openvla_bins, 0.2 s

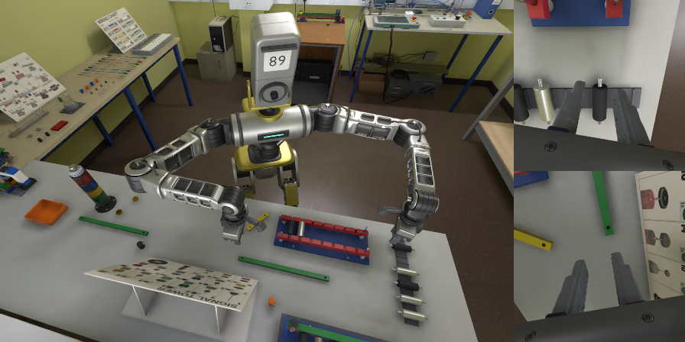R -59 218 798, 4 67 74, -24 73 -64, 28. L 484 229 844, 3 67 74, 46 -67 58, 33. Base. Camera 1665, -4 -67 -74

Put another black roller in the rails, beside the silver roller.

128 128 128 128 128 128 65 155 137 129 128 109 106 76 128 128 128
